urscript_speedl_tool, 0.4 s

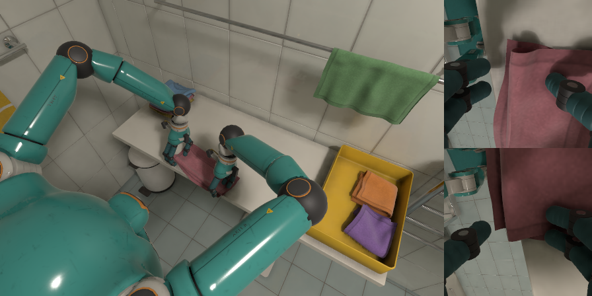R -23 782 424, -16 97 -17, 63 24 74, 48, tips 0 -33 146, 12 32 147, -12 32 147. L -183 782 559, -15 97 -17, 63 23 74, 48, tips 0 33 146, 12 -32 146, -12 -32 147. Base. Camera 1667, -2 79 61, 100 2 0

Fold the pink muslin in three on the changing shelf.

speedl(in_tool([-0.005, -0.014, 0.002, 0.01, -0.02, -0.11]), a=5) # right
rq_move(157) # right
set_thumb([0.000, 0.000, 0.000]) # right
set_index([0.000, -0.002, -0.001]) # right
set_middle([0.000, 0.000, 0.000]) # right
speedl(in_tool([-0.007, -0.035, 0.009, -0.01, -0.03, -0.11]), a=5) # left
rq_move(158) # left
set_thumb([0.000, 0.000, 0.000]) # left
set_index([0.000, 0.000, 0.000]) # left
set_middle([0.000, 0.000, 0.000]) # left
set_base([0.000, 0.000, 0.000])
